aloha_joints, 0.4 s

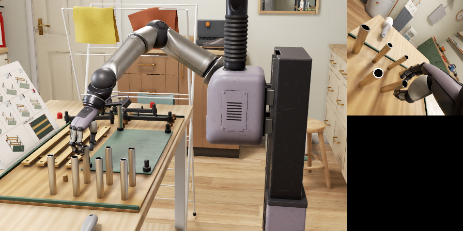R joints 125 7 60 96 -65 -30 15, 445 177 110, 0 0 -100, 43 90 0, 28, tips 12 19 104, 20 60 105, 5 60 105, -8 34 56. Torso joints 729. Base. Camera 15 1358 556, 15 -95 -27, -99 -16 0
[2.178, 0.124, 1.053, 1.684, -1.137, -0.518, 0.264, 0.35, 0.012, 0.019, 0.104, 0.020, 0.060, 0.105, 0.005, 0.060, 0.105, -0.008, 0.034, 0.056, 0.729, 0.000, 0.000, 0.000]

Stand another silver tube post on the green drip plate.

[2.178, 0.124, 1.054, 1.684, -1.137, -0.518, 0.264, 0.17, 0.013, 0.026, 0.104, 0.020, 0.050, 0.105, 0.005, 0.051, 0.105, -0.008, 0.033, 0.055, 0.729, 0.000, 0.000, 0.000]
